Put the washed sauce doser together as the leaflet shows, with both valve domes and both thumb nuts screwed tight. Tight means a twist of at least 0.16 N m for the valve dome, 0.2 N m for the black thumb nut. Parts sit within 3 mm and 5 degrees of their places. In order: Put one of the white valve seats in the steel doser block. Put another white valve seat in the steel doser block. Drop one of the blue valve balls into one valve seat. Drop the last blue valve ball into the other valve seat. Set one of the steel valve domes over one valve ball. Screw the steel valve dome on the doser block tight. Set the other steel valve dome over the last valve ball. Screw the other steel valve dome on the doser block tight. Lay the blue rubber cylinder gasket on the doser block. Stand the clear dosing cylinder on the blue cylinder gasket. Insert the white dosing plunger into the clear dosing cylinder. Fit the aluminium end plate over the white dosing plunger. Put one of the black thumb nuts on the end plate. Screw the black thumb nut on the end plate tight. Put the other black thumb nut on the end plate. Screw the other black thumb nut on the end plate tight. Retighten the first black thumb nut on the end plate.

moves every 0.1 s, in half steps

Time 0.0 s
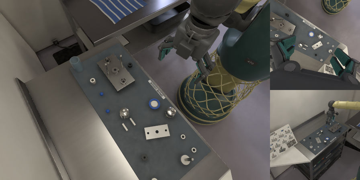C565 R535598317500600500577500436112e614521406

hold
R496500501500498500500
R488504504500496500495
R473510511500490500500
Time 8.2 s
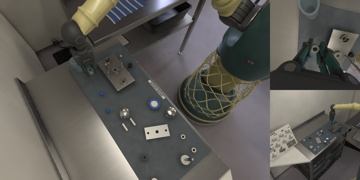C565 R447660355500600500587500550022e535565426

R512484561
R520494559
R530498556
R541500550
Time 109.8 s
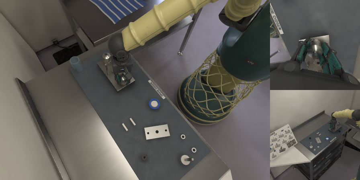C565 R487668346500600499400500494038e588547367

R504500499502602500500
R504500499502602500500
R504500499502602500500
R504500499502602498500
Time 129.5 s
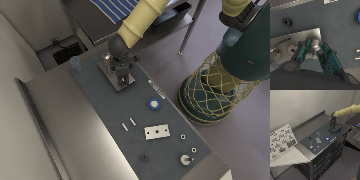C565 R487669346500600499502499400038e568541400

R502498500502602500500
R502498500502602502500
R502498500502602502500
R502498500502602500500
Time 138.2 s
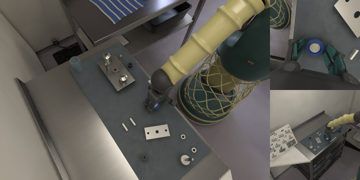C565 R525680318500600500418500442071e601541366

R500500502500500500492
R500502502
hold
hold
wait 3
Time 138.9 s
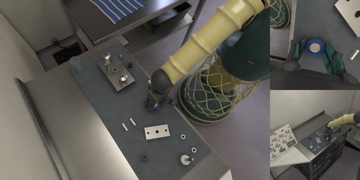C565 R525680318500600500418500442063e601542366

R502500500500500500486
hold
hold
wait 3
R500490500
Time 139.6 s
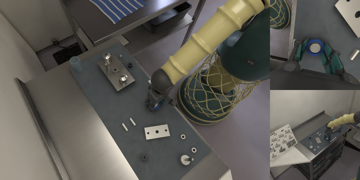C565 R525680318500600500418500442053e601542366

R500480500500498500500
R500462500500494500500
R500448498500492500500
R500432500500492500500
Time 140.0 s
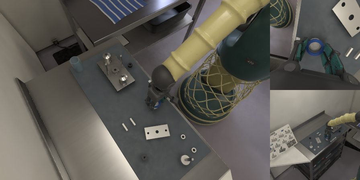C565 R525673318500600500420500440053e603539369

R502422500500492500500
R502418500500490500500
R502418500500488500500e518474537
R498420502500486500500e513476540
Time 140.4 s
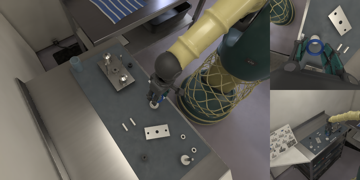C565 R526658318500600500424500435053e609533377

R491422508500484500500e507478541
R479436520500476498500
R464450528500470500500
R455472536502466500500
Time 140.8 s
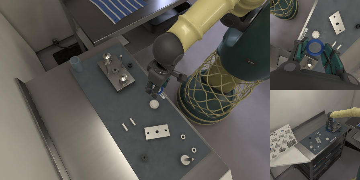C565 R521641322500600499438500422052e607529387

R455486536502464500500
R457494536500464500500
R457498536500464500500
R458498538500464500500
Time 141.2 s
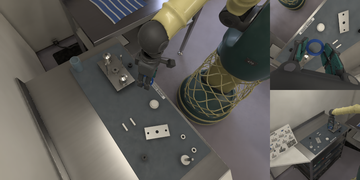C565 R513639329500600500458500409052e596528396

R456498540500464500500
R456496540500466502500
R458496540500466502500
R458496540500464500500
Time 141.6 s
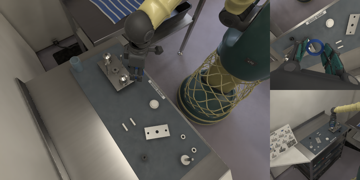C565 R502639339500600500487500401052e587529406

R456496538500464500500
R454496540500464500500e454512552
R456494540500464500500e454514552
R456494540500464502500e458514550
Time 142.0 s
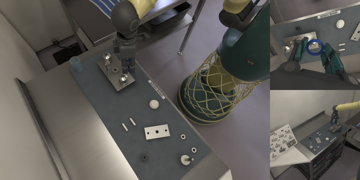C565 R492638347501600500514500401052e576531418

R456496540500466502500
R458496540500466500500
R458498540500464500500
R458502540500464502500
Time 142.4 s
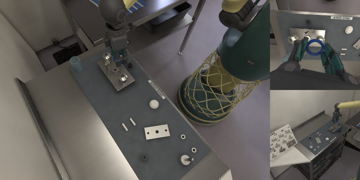C565 R483637356500600500540499408052e568535428

R460508539500466502500
R468522530502474500500
R479534518502482500500
R491532506
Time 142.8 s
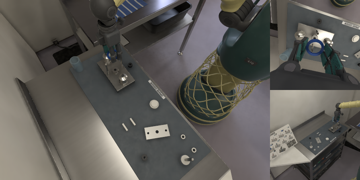C565 R475642362501600500557500418052e561539434

R500522500
hold
R502502500
hold
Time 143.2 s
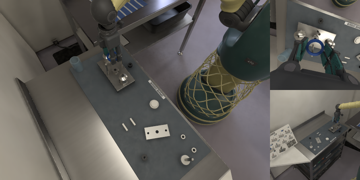C565 R475645363500600500558500419053e560540434

hold
hold
hold
hold
R502504500
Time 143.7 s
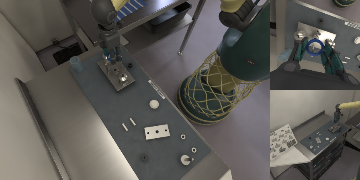C565 R475645363500600500558500419053e560540434

R502510500
R502520498e490508504
R502530498
R502540498
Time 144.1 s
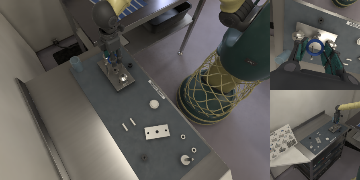C565 R475650362500600501558500419053e558541434

R502542498
R502544498
R502546500
R502546500
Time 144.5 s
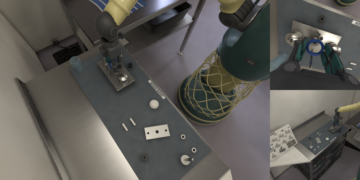C565 R475660362500600500558500419052e555544431

R500544498
R502540500
R502534500
R502524500
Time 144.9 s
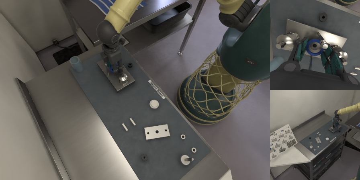C565 R475669362500600500558500419052e552546429

R500516500
hold
R502500500
hold
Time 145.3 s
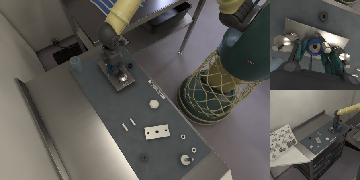C565 R475670362500600500558500419052e551547428

hold
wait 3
R500500500
R500502502
R500506502
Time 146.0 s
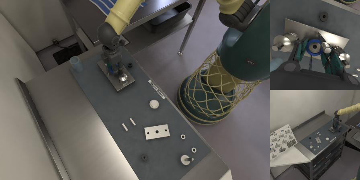C565 R475670362500600500558500419052e551547428

R502506500
R502506500
R502508500
R500508500
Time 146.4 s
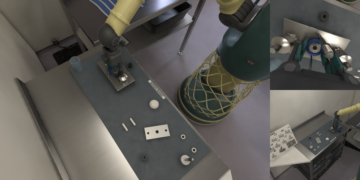C565 R475672362500600500558500419053e551548428

R500508500
R500506500
R500504500
R502502500
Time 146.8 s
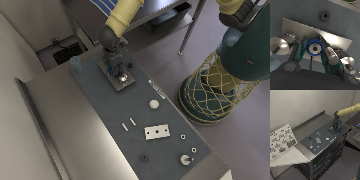C565 R475674362500600500558500419053e550548428

R502502498
hold
R500500500
hold
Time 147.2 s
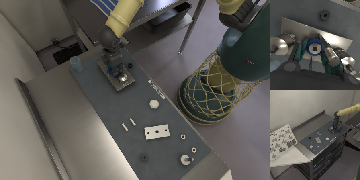C565 R475674362500600500558500419053e550548427

hold
R502500500
R502502500
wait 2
R502502500500500500515
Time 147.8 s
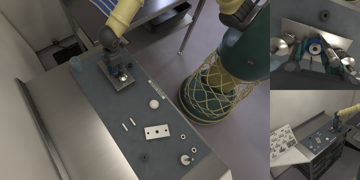C565 R475674362500600500558500418052e550548428

R502502500500500500508
hold
hold
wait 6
R500492500
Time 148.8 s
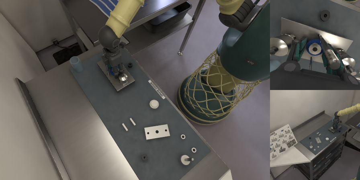C565 R475674362500600500558500418061e550548428

R502482500e502496510
R502466500
R502452500
R500438500
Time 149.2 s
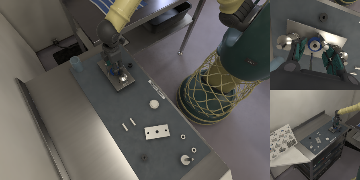C565 R475668362500600500558500418061e552546430

R500432498
R500430500
R502432500
R502430500e521484515
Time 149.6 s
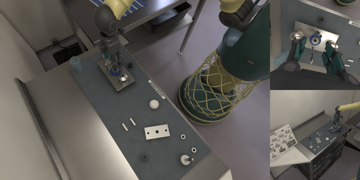C565 R475651362500600500558500418061e557542433

R500432500e516488513
R488436502e510492511
R474442502e501500504
R456464505
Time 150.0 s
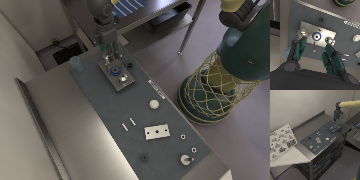C565 R471638363500600500558500418061e560540435

R441488510500500500503
R431504512
R429508512
R433506511
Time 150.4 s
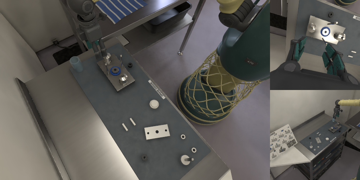C565 R457638365501600500558500418064e552546433

R437506511
R437506509
R437506509
R435508509
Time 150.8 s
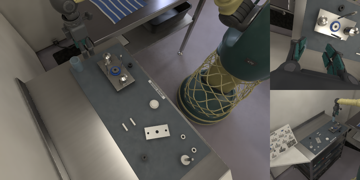C565 R443640368500600500558500419064e544554429

R433508511500500502503
R433508511
R435512511
R445526509
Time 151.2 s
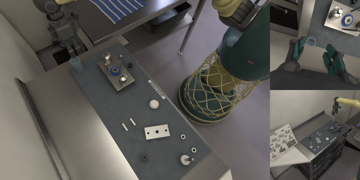C565 R428642370500600500558500418067e535565425

R459544507
R478558504e476534500
R494564501
R502568500
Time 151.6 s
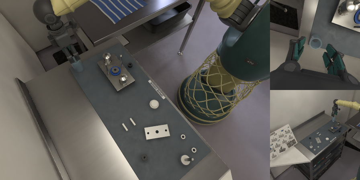C565 R424655371500600500558500418067e529573424

R504566497
R504560497
R502548500
R502532500
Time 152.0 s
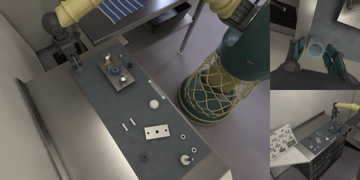C565 R424668371500600500558500418067e527576423

R502520500
R502508498
R502502500
hold
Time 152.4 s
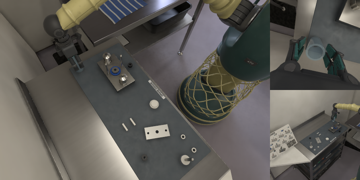C565 R424670371500600500558500418067e527577423

hold
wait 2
R502498498500500500490
hold
hold
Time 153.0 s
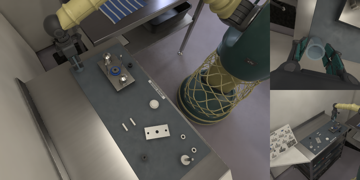C565 R424670370500600500558500418056e527577423

hold
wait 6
R502498500500500500484
hold
hold
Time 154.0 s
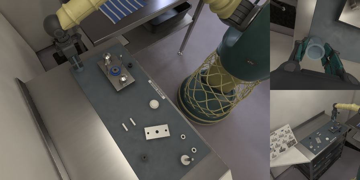C565 R424670370500600500558500418048e527577423

R502498498
hold
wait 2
R502490500
R502480502
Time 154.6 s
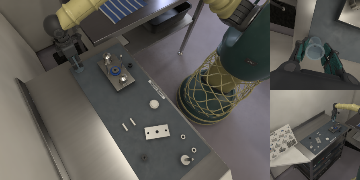C565 R424669370500600500558500418048e527577423

R504464501
R505450503
R502436502
R502428500
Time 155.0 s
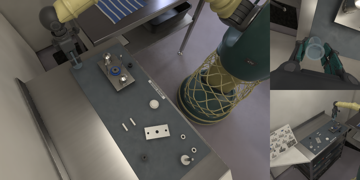C565 R424660371500600500558500418048e529573424

R502428500
R504428497
R504428497
R502428500e506488501
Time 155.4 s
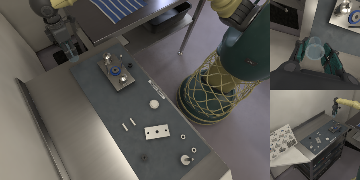C565 R424644371500600500558500419048e532569423

R510430498
R522434496
R543452493
R561470488
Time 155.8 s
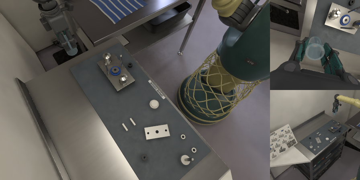C565 R429632370500600500558500418048e536563425

R569484488
R569492488
R571496488
R571496488
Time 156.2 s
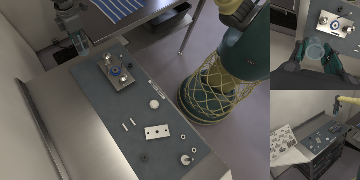C565 R443630367499600500558500419048e546552429

R571496488
R571494488e536466520
R571494488e538468520
R571494490e539468518
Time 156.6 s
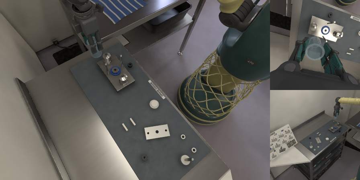C565 R459629365499600500558500418048e554544434

R571498490e539470514
R569502488e537472512
R557520490
R543542493
